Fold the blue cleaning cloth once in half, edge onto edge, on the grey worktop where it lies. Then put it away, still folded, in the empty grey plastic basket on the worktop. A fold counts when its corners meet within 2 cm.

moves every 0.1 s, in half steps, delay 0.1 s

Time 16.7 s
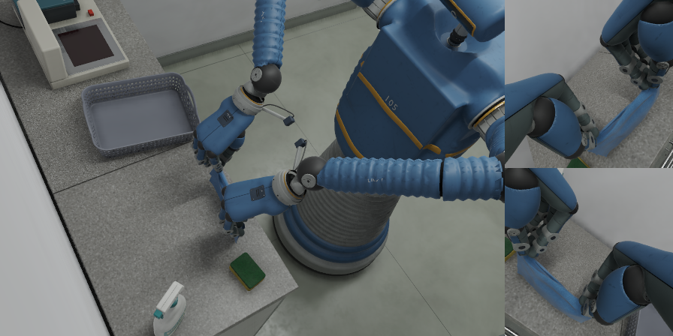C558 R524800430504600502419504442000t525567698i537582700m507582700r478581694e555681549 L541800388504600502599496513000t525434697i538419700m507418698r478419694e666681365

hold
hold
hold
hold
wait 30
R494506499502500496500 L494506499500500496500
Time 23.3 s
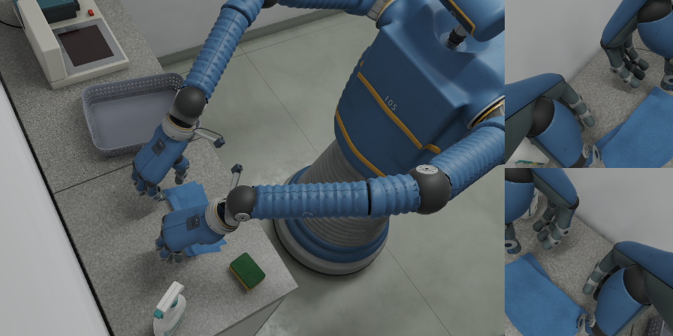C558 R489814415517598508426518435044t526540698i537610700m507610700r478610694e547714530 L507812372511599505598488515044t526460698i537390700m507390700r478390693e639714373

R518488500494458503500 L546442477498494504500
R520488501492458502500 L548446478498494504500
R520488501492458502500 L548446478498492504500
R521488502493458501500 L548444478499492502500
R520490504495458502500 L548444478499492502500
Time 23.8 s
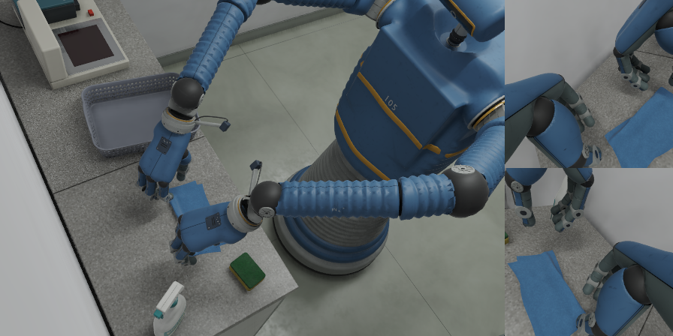C558 R492812415512599508450513415044t526540698i537610700m507610700r478610694e544718536 L516801367506600503598493520044t526460698i537390700m507390700r478390693e651700366

R519490503494458503500e493556496 L545446479499494502500
R521494502492458502500 L543452480497494501500
R519498503492458502500 L539456482497494501500e523490487
R519502503493458501500 L534460484497496501500e520494488
R519506503495458502500 L532464487499496502500
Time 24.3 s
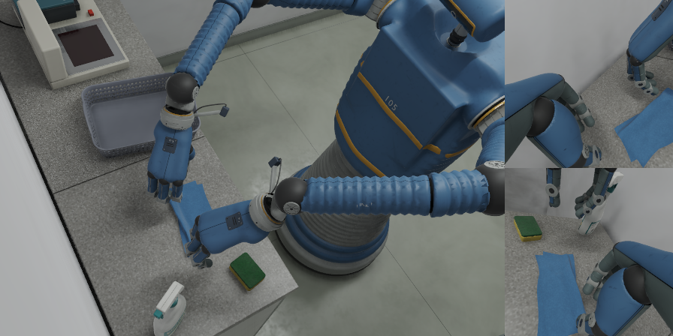C558 R496811415506600506479508402044t526540698i537610700m507610700r478610694e542725540 L525791362503600502597497526044t526460698i537390700m507390700r478390693e662689363

R521510502495458502500 L527468487499496502500
R521512502495458502500 L525472491
R520514504495458502500 L522474493500498500500
R519516503494458503500 L520478493498498499500
R519516503494460503500 L518478492
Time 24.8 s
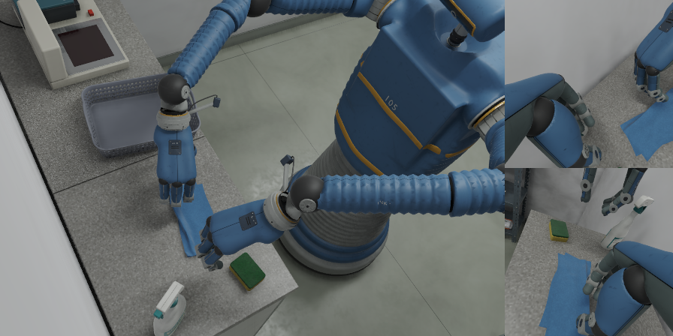C558 R499813415502600503512503401044t526540698i537610700m507610700r478610694e541733539 L531784360500600501596499528044t526460698i537390700m507390700r478390693e669684361

R517514502495464502500 L516482495498498499500
R513510505497474501500 L513484498499498502500
R510504503500482500500 L509488500
hold
R505498503
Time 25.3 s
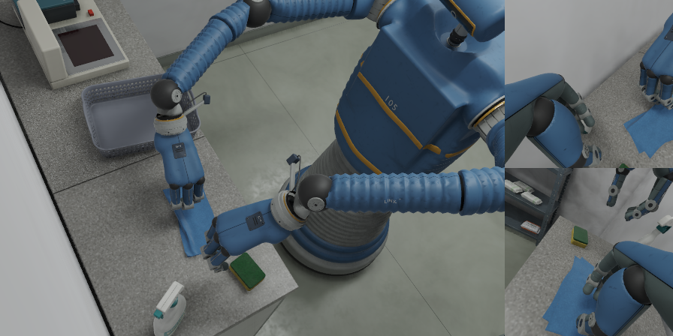C558 R502816415500600499536499407044t526540698i537610700m507610700r478610694e543739534 L534781358499600500595501530044t526460698i537390700m507390700r478390693e672681361

hold
hold
hold
hold
hold
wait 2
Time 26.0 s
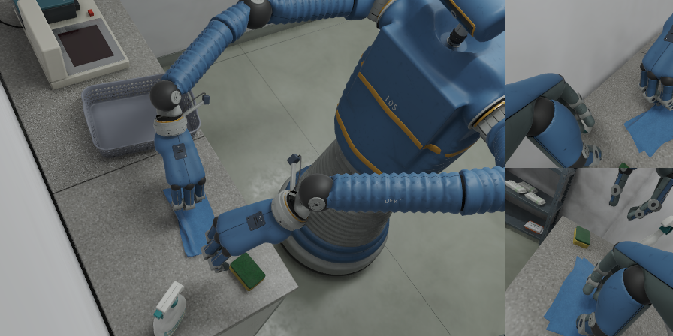C558 R502817415500600500537500407044t526540698i537610700m507610700r478610694e543739533 L534781358500600500595500530044t526460698i537390700m507390700r478390693e672681361

hold
R506496506497500501500 L500506509499500502500
R511496508494500499500 L498516517498500504500
R523498512490500497500e495528522 L495538531497500510500e472512510
R530500516487500495500 L493554544495500513500e467506519
R538500518483500493500 L491564552495502518500e461502527
R538500518483502493500 L490566553493502517500e453504534
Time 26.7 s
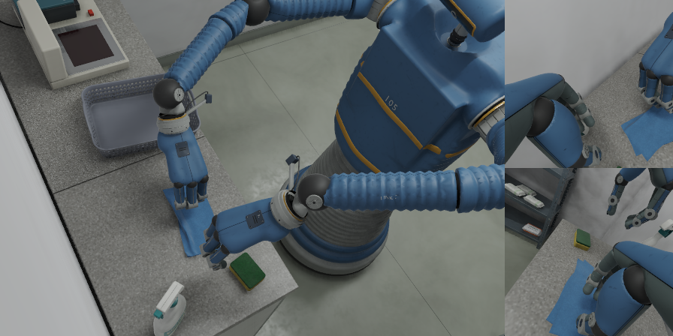C558 R505817416501600496537496407044t526540698i537610700m507610700r478611694e541740539 L532787362495600499595505530044t526460698i537390700m507390700r478390693e670680362

R538500518483502493500 L490566553494502515500e453516525
R536500517484500492500 L492568553494502515500e458542502
R537502515484500492500 L493570551496502516500e470578468
R536504513484500492500 L493572551498502517500e481606447
R535506512486500492500 L494574545499502515500e484622441
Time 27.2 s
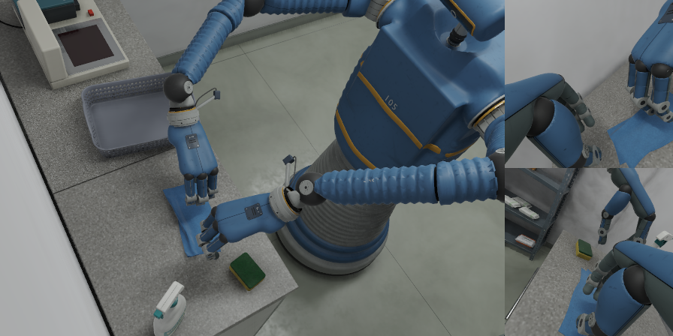C558 R513817419505599484536483408044t526540698i537610700m507610700r478610694e539745554 L529801372483598494594518528044t526460698i537390700m507390700r478390693e664683365

R528510511488500493500 L494576537498502512500e478616456
R519518510 L497576523
R511520506 L500570513
R507520504 L502556505
R504512500 L504538502
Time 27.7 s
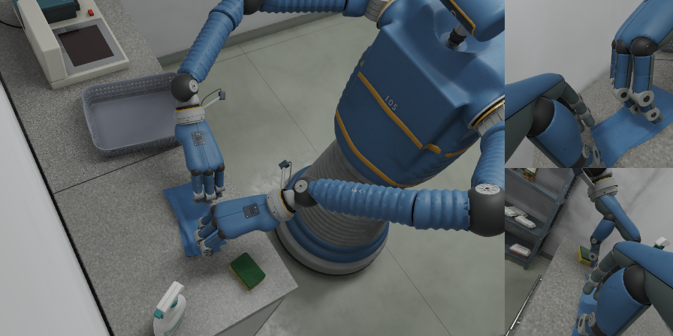C558 R518821421509597476534474410044t526540698i537610700m507610700r478610694e539751562 L526817379476597492593526527044t526460698i537390700m507390700r478390693e662703356

R504504500 L504518500
R504500502500500500500 L504504500
hold
hold
L502498501
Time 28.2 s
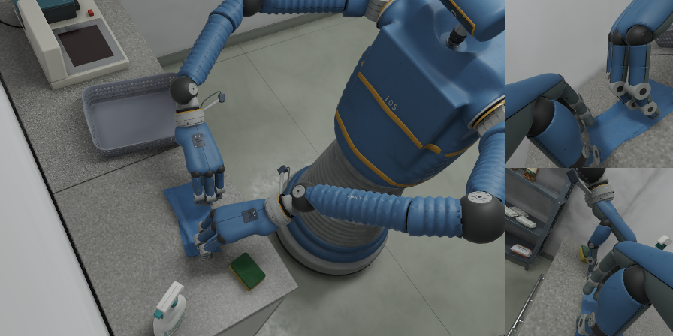C558 R518823421509597476535474410044t526540698i537610700m507610700r478610694e539752562 L527823379475597493593526527044t526460698i537390700m507390700r478390693e661708355

hold
hold
R503498499 L503498499
hold
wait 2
R502502501 L503504499
